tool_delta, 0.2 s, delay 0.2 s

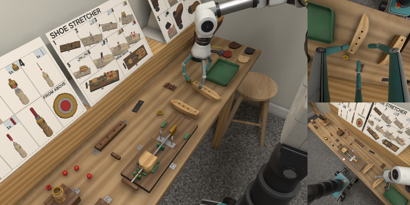R 198 765 939, 0 100 0, -77 0 -64, 69, tips 0 -41 199, 36 20 199, -35 20 199. Base. Camera 835, 0 69 72, 100 0 0

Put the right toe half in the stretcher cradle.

R494488511500500514501t500500500i501501500m500500500 B500500500
